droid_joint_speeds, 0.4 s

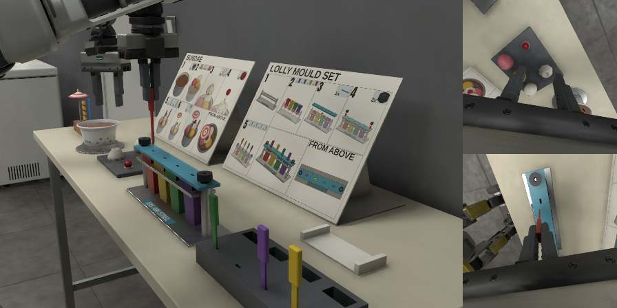R joints 107 -8 -96 73 -71 87 -9, 401 117 228, -1 0 -100, 100 -4 -1, 7. L joints 104 75 -101 109 -85 92 -109, 396 361 182, 0 0 -100, -61 79 -1, 46. Torso joints 406. Base. Camera 12 -776 374, 53 80 -27, 84 -55 -1

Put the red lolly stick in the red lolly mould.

[-0.06, -0.13, -0.03, -0.15, -0.03, -0.03, -0.02, 1.00, 0.00, 0.00, 0.00, 0.00, 0.00, 0.00, -0.01, 0.58, 0.000, 0.000, 0.000, 0.000]
